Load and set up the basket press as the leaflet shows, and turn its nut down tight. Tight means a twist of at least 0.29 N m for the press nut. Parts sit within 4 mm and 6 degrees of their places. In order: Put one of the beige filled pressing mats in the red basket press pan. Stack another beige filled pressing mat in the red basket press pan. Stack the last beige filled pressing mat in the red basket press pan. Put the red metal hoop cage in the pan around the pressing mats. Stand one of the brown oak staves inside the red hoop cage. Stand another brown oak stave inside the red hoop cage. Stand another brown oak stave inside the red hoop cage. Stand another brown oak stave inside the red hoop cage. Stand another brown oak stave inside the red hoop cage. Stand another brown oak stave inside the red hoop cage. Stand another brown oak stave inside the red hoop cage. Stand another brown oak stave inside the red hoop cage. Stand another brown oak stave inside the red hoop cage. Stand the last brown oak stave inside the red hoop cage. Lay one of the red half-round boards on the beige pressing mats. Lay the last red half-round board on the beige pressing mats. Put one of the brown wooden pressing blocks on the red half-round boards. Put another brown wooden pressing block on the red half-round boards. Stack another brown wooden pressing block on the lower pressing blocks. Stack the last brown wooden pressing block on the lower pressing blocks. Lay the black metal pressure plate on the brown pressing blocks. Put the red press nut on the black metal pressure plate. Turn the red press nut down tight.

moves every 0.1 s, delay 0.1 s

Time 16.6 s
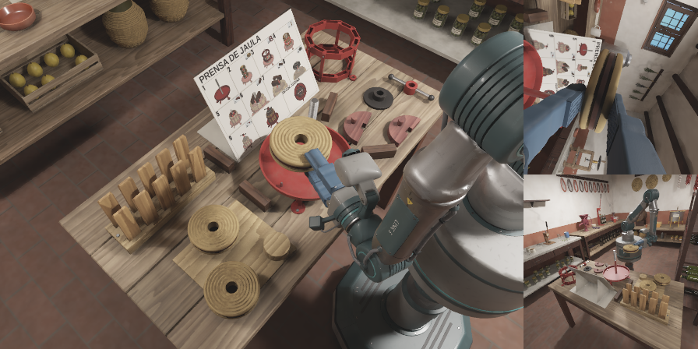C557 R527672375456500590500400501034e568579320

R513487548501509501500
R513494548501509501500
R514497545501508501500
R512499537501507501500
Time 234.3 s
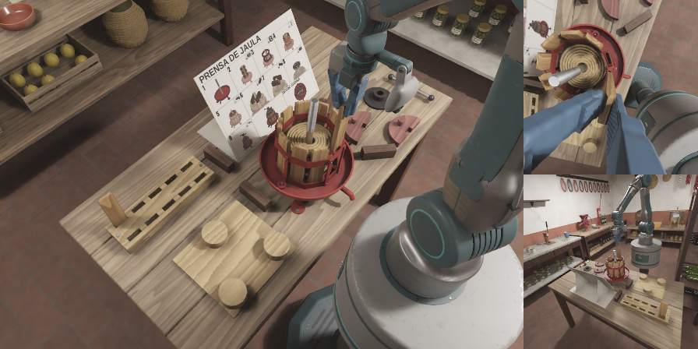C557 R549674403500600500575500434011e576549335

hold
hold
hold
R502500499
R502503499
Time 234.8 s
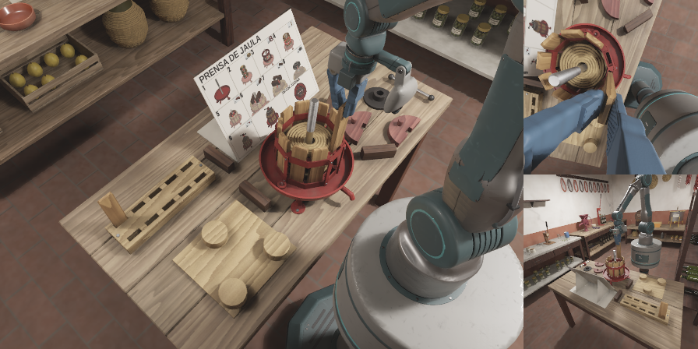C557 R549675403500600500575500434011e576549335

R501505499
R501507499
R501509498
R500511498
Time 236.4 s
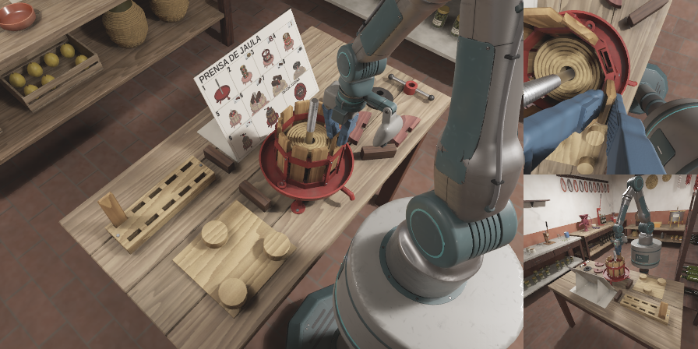C557 R550702403500600501575501434010e567556357

R500508498
R500509498
R501509499
R501506499
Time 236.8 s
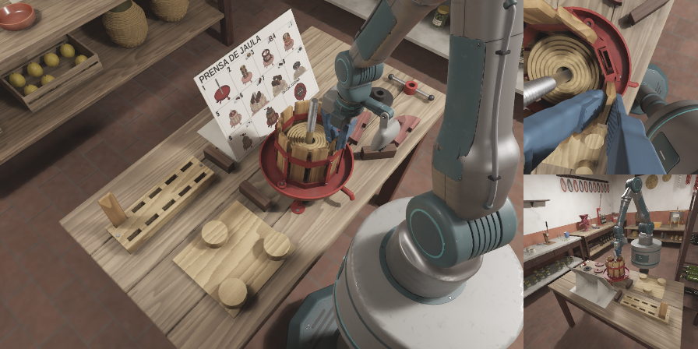C557 R549706403500600500575500434011e566557361

R501503499
R501501498
R501500498
hold
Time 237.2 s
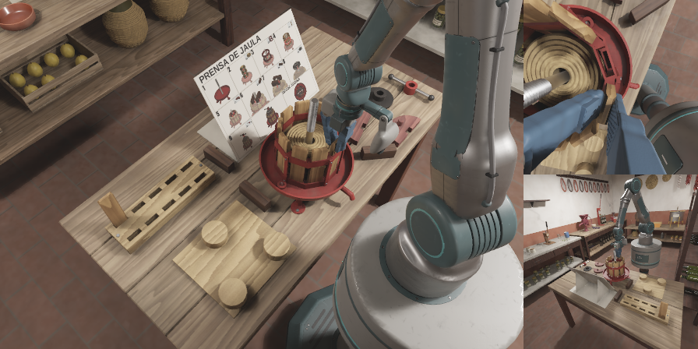C557 R549708403500600500575500434011e565559363

hold
R501499498500500500515
hold
hold
R500499499
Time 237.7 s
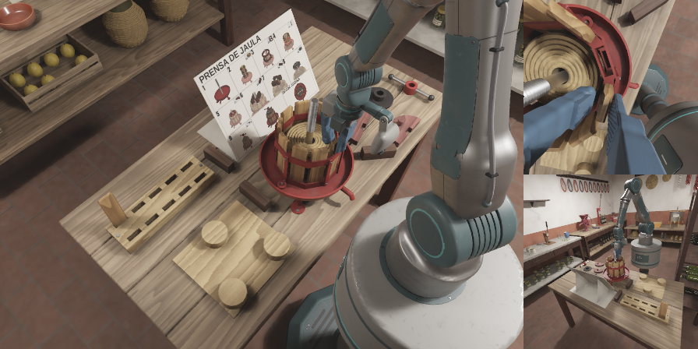C557 R550708402500600500575500434025e565559363

hold
hold
hold
R500494498
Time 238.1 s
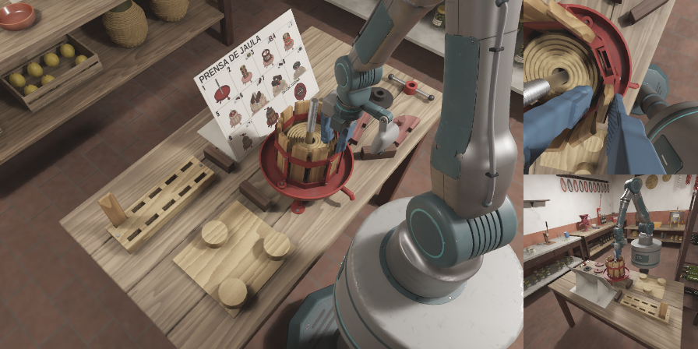C557 R550709402500600500575500434026e565559363

R500487498
R500478497
R498472494
R486473485
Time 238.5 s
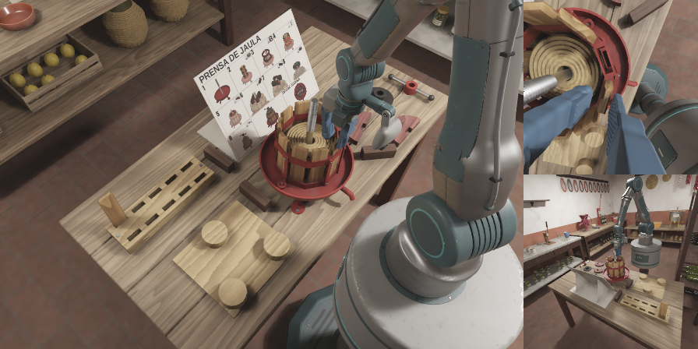C557 R550702402500600500575500434026e567556358

R473478476
R462485474
R456491476
R453495480
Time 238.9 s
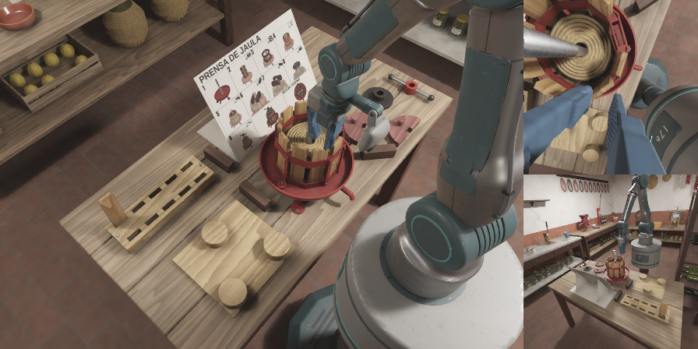C557 R537694393500600501575500434026e566552346

R452496483
R451498485
R450499486
R449500487
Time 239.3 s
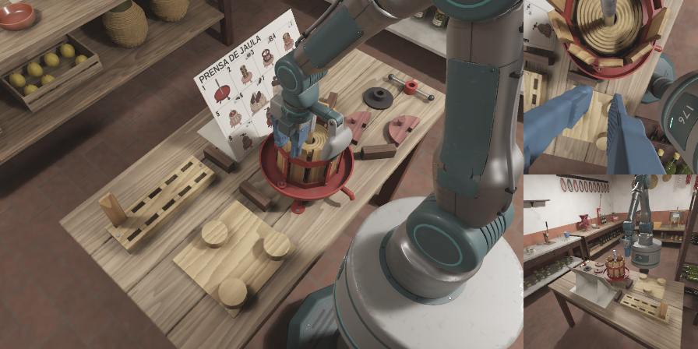C557 R517693386501600501575500434026e559553344

R449499488
R450500489
R450502490
R450503491
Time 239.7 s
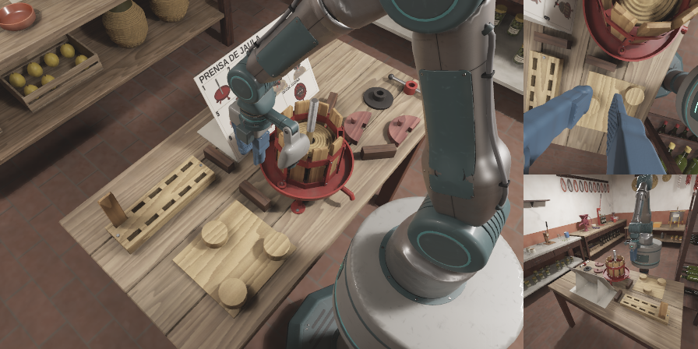C557 R495693381501600501575500434026e548556344

R449503492
R450504492
R451506492
R452508491
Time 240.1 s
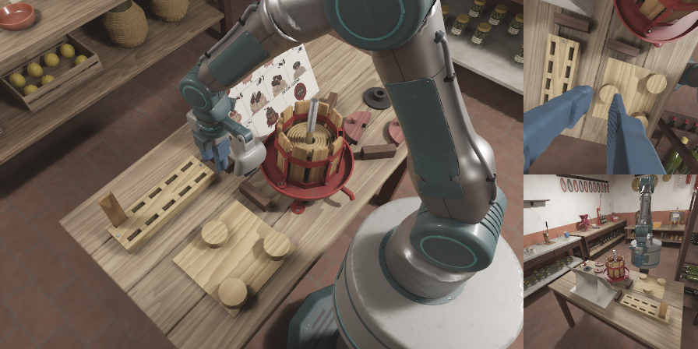C557 R474695378501600500575500434026e535562345

R451509491
R450508492
R449507493
R450508494
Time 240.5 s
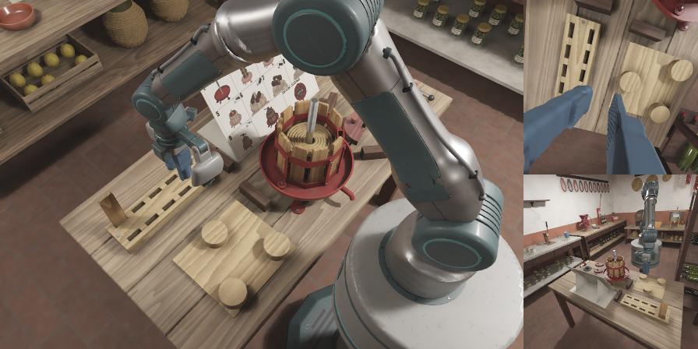C557 R452698374501600500575500434026e521571345

R451511495
R451512495
R452512495
R453512494
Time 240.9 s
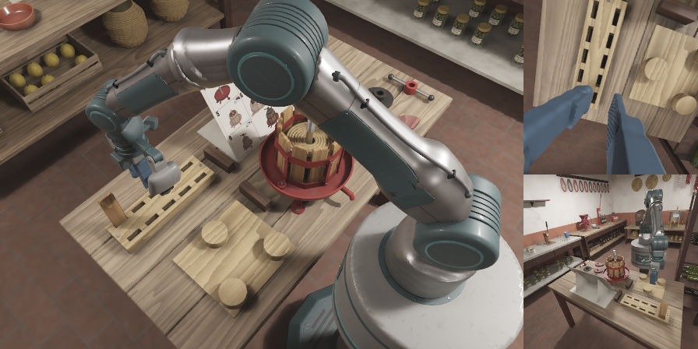C557 R431703371501600500575499434026e508584345

R453514495
R454516496
R458520499
R470524500
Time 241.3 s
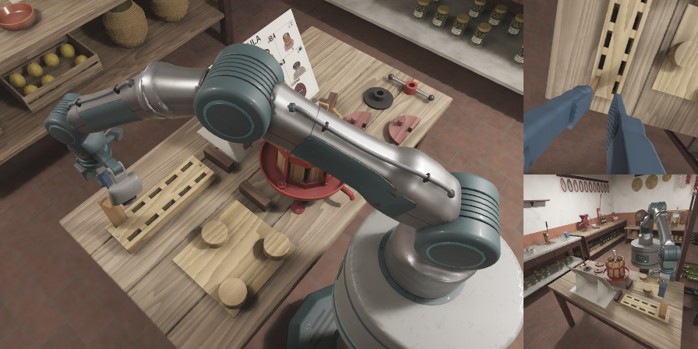C557 R410710369501600500575499434026e495602345

R483527500
R493524501
R499519501
R500513502
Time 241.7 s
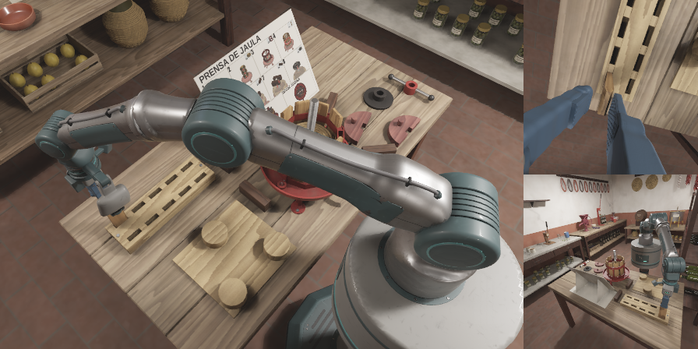C557 R403721369501600500575499434026e488618345

R501509501
hold
R502500500
hold
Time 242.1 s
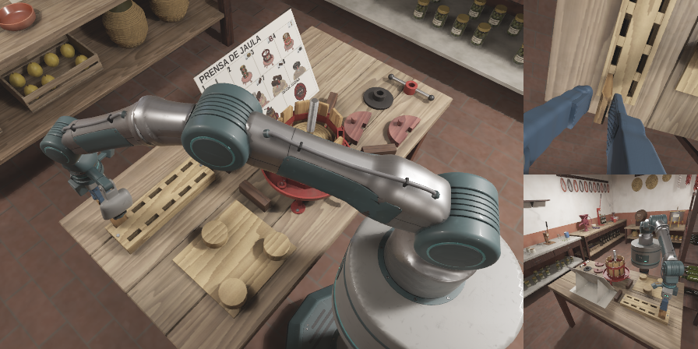C557 R403724369500600500575500434026e487621346

R501498500500500500474
hold
hold
hold
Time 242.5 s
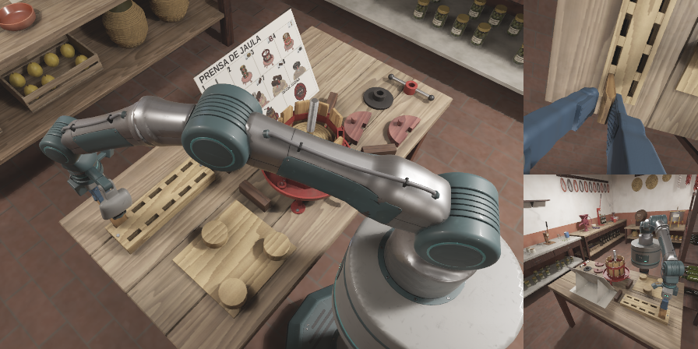C557 R403724369500600500575500434011e487622346

hold
hold
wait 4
R503498501
hold
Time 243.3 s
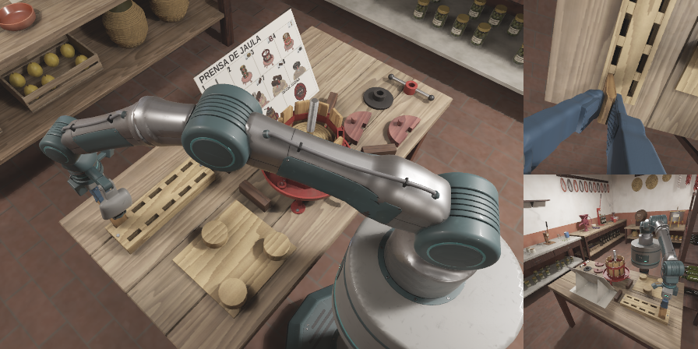C557 R403724369500600500575500434011e487622346

R503498501
hold
hold
R502492500
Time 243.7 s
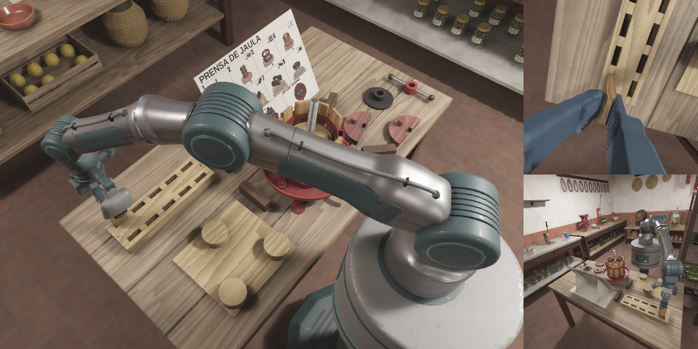C557 R403724370500600500575500434011e488621346

R502486500
R502482500
R502481500
R503475500
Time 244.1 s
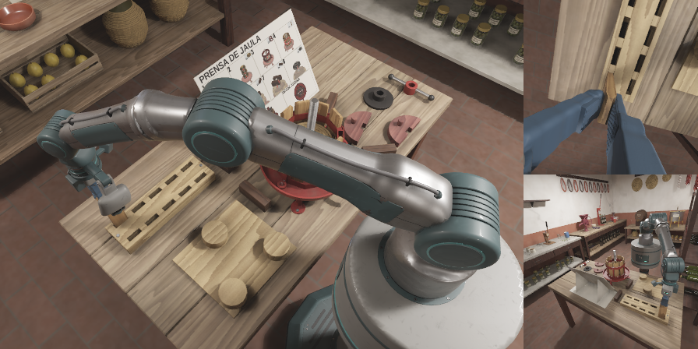C557 R403719369500600500575500434011e488618346

R505468499
R513462498
R521457498
R531458500500499500500
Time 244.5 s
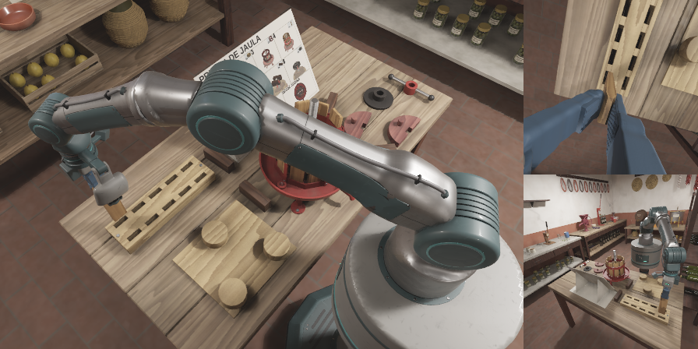C557 R406706369500600500575500434011e492609345

R538463502500497499500
R544468503500496499500
R547470504499495499500
R548471505499494499500
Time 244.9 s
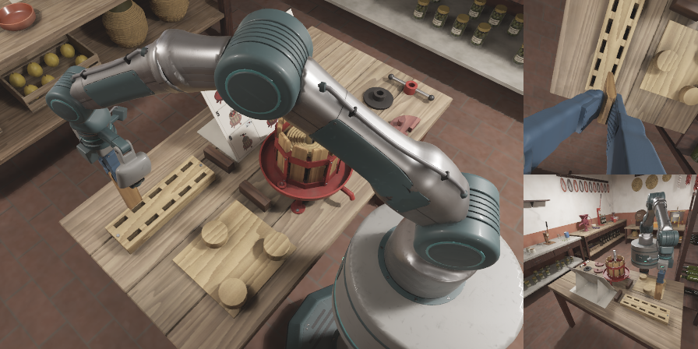C557 R422691370499600501578501438011e504589344

R547473507500494499500
R548476507500494499500
R550478507500493499500
R552480507500493499500
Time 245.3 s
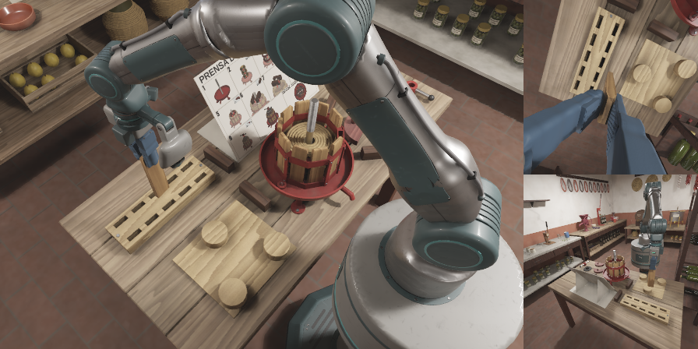C557 R442681373499600500584501445011e519572343

R553481509500493499500
R552482510500492499500
R551483511500492499500
R550484513500492499500
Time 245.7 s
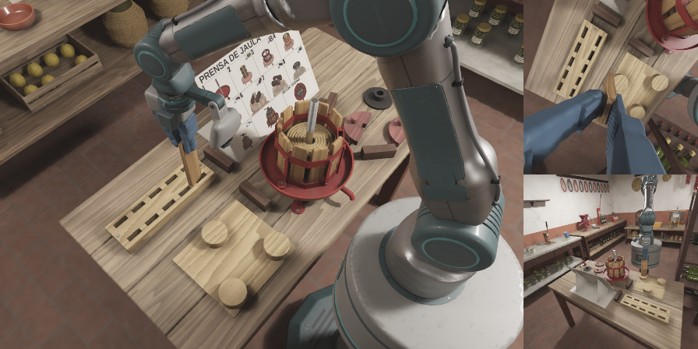C557 R464673377499600500589501455011e536561341

R550485514500492499500
R551485514500492499500
R551486514500492499500
R551487515500492499500
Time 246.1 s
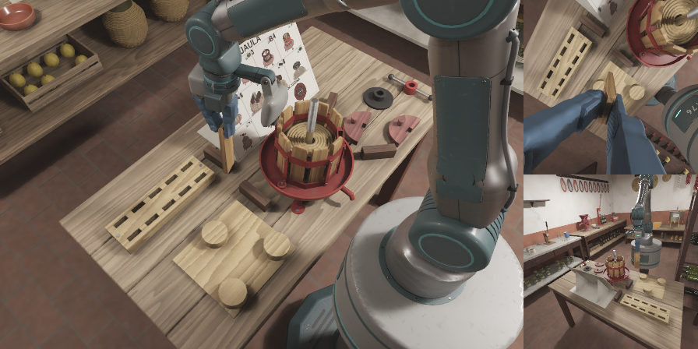C557 R485667383499600500594501466011e551554338

R550488516500492499500
R550488517501493499500
R550489517501493499500
R551490517500493499500
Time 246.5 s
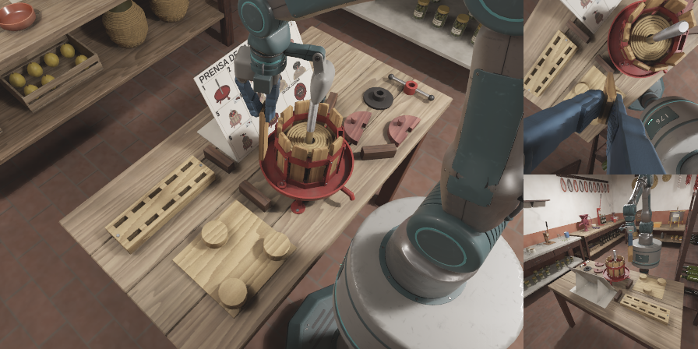C557 R506663390499600500597501476011e565550334

R550491517500493499500
R550492519501494499500
R549493520501495499500
R549494522500495498500
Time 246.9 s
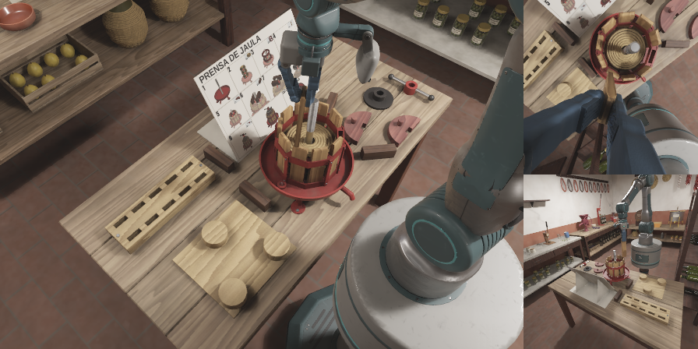C557 R527659398499600500599501486011e574548330

R548496524500496498500
R547499527501497499500
R545503527
R537509524
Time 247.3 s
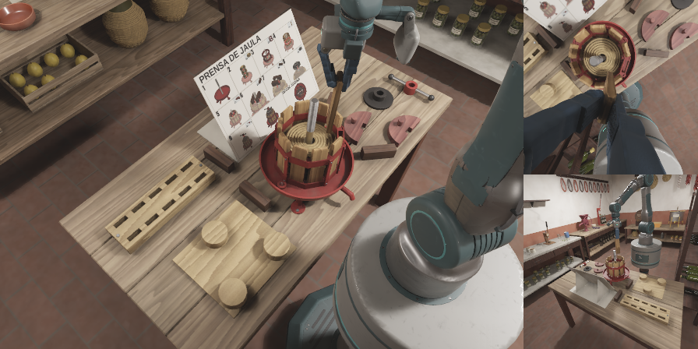C557 R546659408499600500600501491011e577548330

R526515520
R513519512
R504520505
R501519500
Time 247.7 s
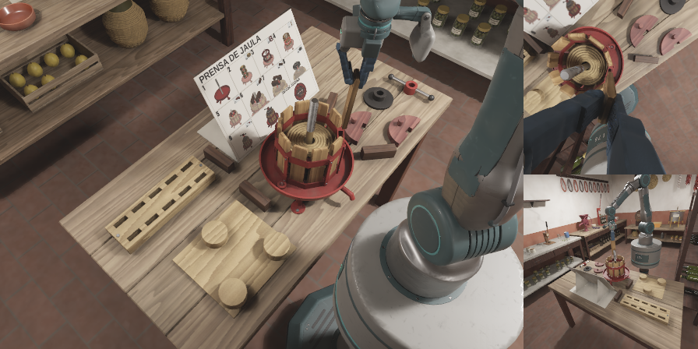C557 R555666415500600500600500491011e577549338

R500517498
R500515498
R501512498
R501506498
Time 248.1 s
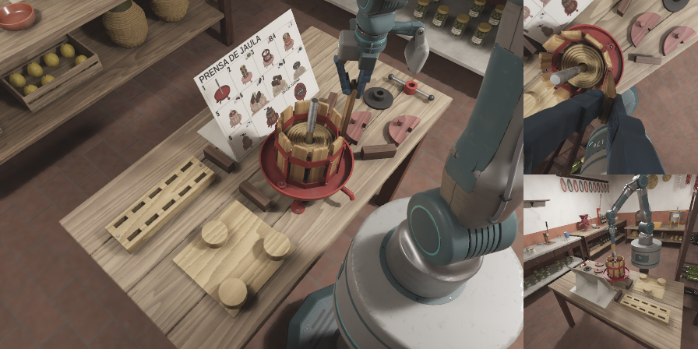C557 R555673415500600500600500491011e575550342

hold
hold
hold
R500499499
R499499499
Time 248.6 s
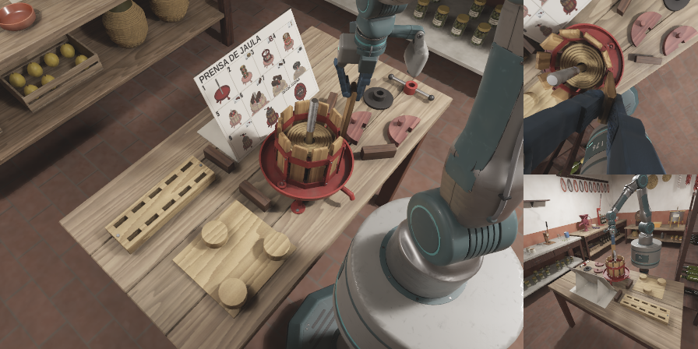C557 R556674415500600500600500491011e575550343

R498500498
hold
R500499498
hold
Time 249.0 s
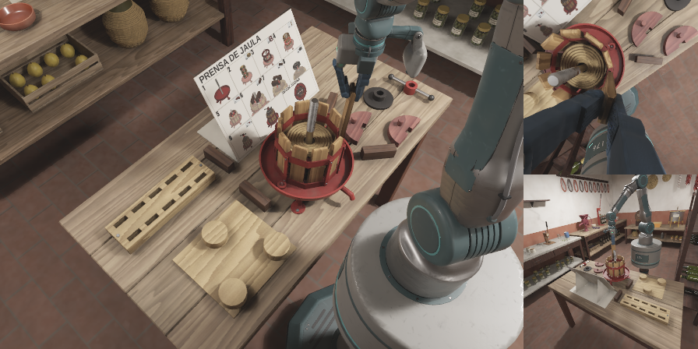C557 R555675415500600500600500491011e575551344

hold
R500501498
R500503498
R500506499
R500507499
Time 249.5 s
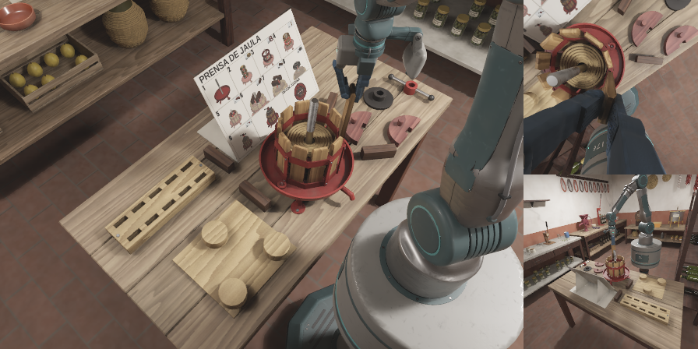C557 R555676415500600500600500491011e575551344

R500509499
R500511498
R500515498
R499519499
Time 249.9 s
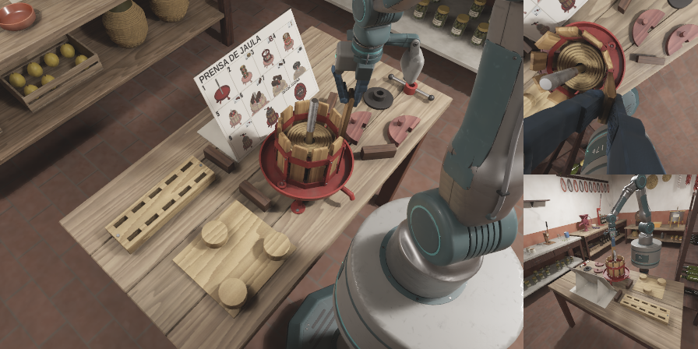C557 R555680415500600500600500491011e574552347

R499523499
R500525499
R500526499
R500525499
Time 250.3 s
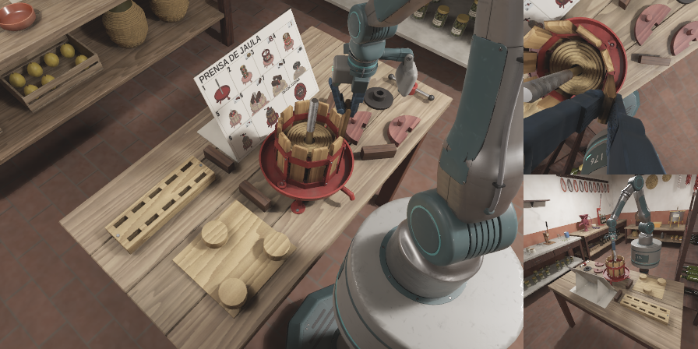C557 R555690415500600500600500491011e572554355

R500520499
R500516499
R500512499
R500509498
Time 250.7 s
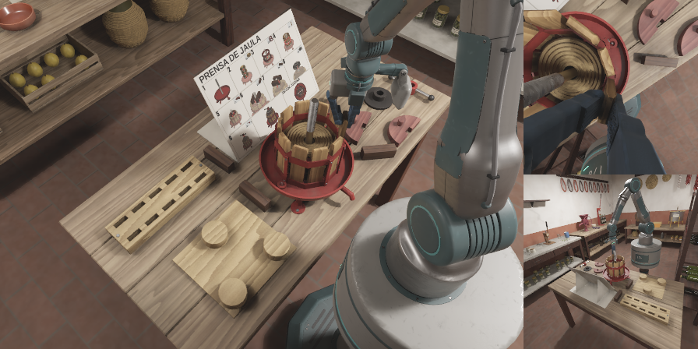C557 R555700415500600500600500491011e570558362

R500507498
R500507498
R500508498
R500509498
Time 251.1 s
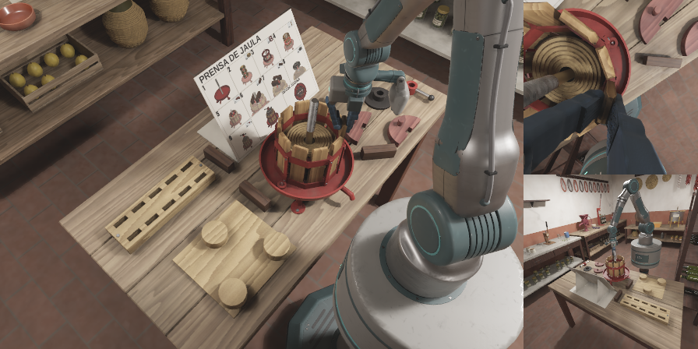C557 R555704415500600500600500491010e569559365

R500508499
R500506499
R500504499
R500502499
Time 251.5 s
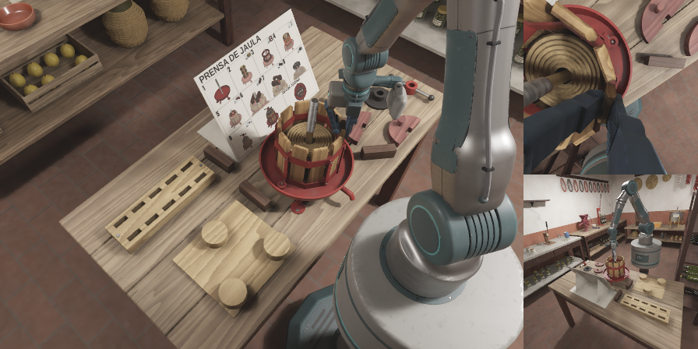C557 R555708415500600500600500491011e568561369

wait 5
R500498498
hold
hold
hold
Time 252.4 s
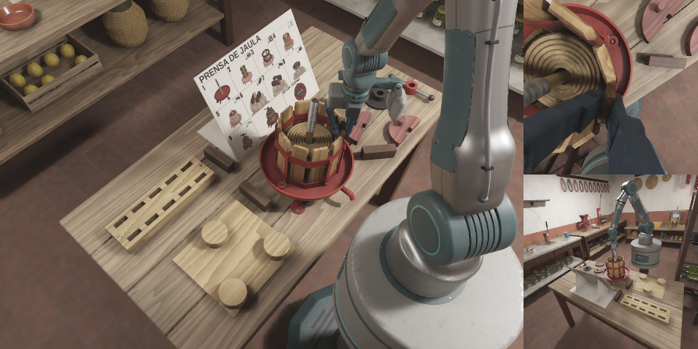C557 R555709415500600500600500491011e568562369

R500498499500500500515
hold
hold
hold
R501497498
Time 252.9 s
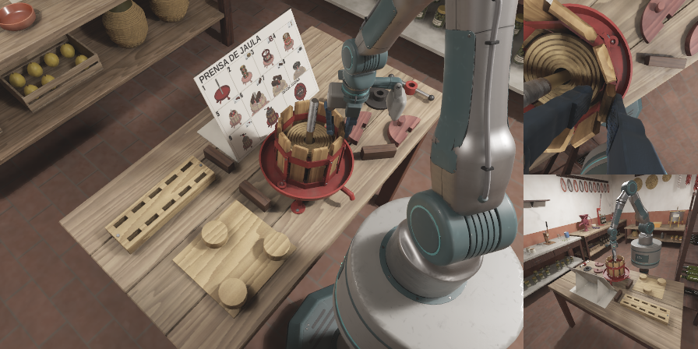C557 R555709415500600500600500491026e568562369

R502492498
R502484498500500500506
R501476499
R502475501500504500500
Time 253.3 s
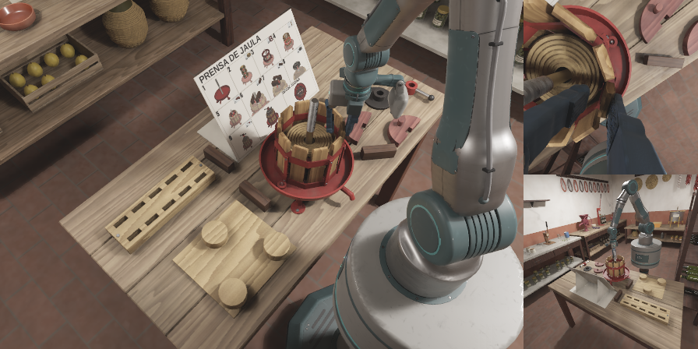C557 R555705415500600500600500491031e569560366

R505480505500511500500
R507487509499516501500
R508491511499518501500
R508493512499518500500
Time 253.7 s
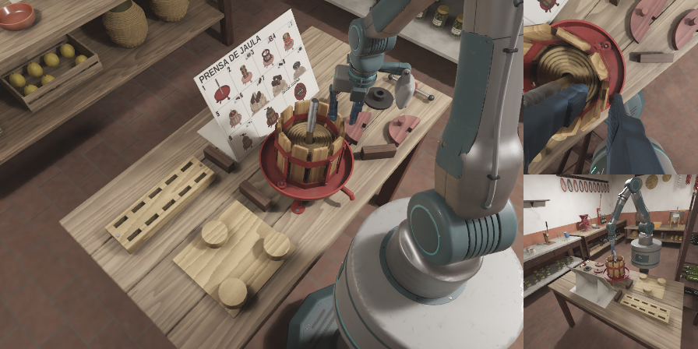C557 R557697417499600500597501477032e571557361

R507494511500518500500
R506496511500518500500
R507497509500519500500
R507498509500519501500
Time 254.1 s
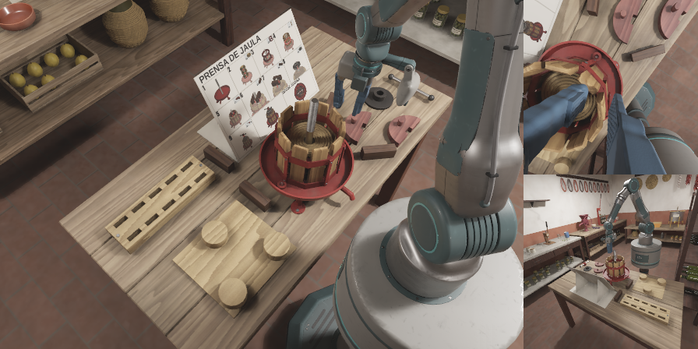C557 R560695423499600499588501452032e573558363

R506499509500518501500
R505499509500517500500
R504499509500517500500
R503500506500516501500
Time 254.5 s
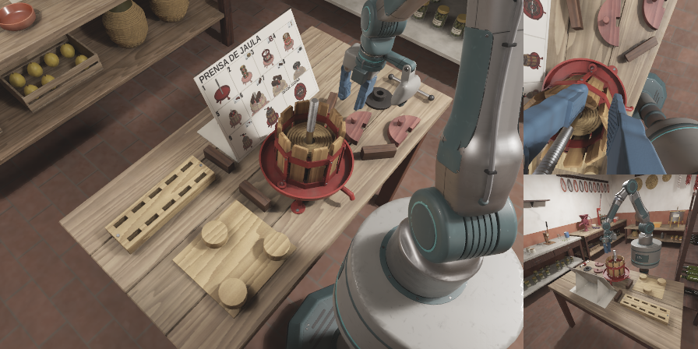C557 R562695428498600499572501430032e574559366

R503500505500514501500
R502499504500510500500
R502499502500507500500
R501500500500504500500
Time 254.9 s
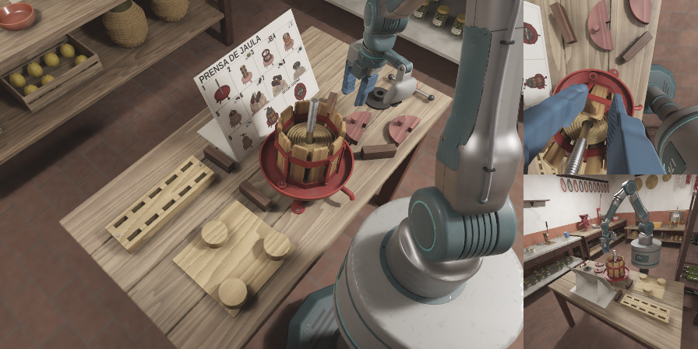C557 R563695431497600499556501417032e575560368

hold
hold
hold
R501499500501503500500
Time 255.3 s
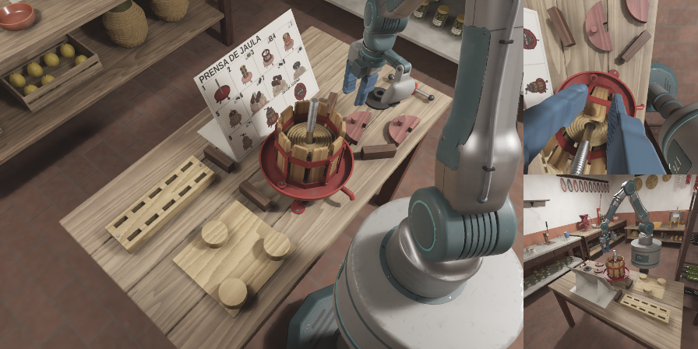C557 R564696431497600499553501415032e575560368

R502499502501506500500
R503500504500511500500
R503501507500516501500
R504502508500518501500
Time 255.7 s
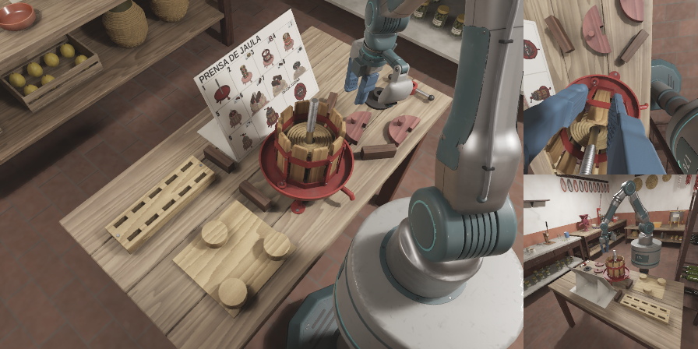C557 R564696433497600500542501409032e575561369

R504502507500519501500
R503501507500520501500
R503501507501520500500
R503502508501519500500
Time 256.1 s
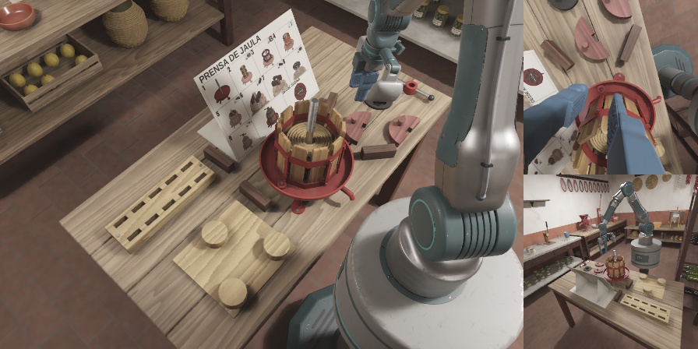C557 R566697437495600501514502401032e576562372

R503503507501519501500
R504503507500519501500
R504503507500519500500
R503503508501520500500
